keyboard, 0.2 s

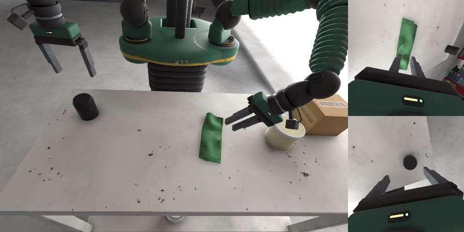R -317 315 477, 0 100 1, -99 0 13, 110. L 230 445 370, -58 80 14, -78 -60 19, 30. Base. Camera 531, 3 74 67, 100 -4 0

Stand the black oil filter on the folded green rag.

R> a8 f20 s2 e3 L> d29 r23 w15 k1 l5 z2
